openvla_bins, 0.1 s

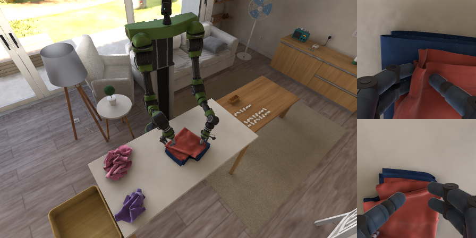R -73 176 1361, -5 67 74, -85 -42 31, 28, tips 0 -23 146, 12 22 146, -12 22 146. L 207 200 1588, -7 69 72, -60 54 -59, 18, tips 0 25 146, 12 -11 147, -12 -10 147. Base. Camera 2140, 5 -66 -75

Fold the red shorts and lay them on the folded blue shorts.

128 128 128 128 128 128 56 128 128 128 128 128 128 128 128 128 128 128 128 128 128 128 27 128 128 128 128 129 128 128 129 128 128 128 128
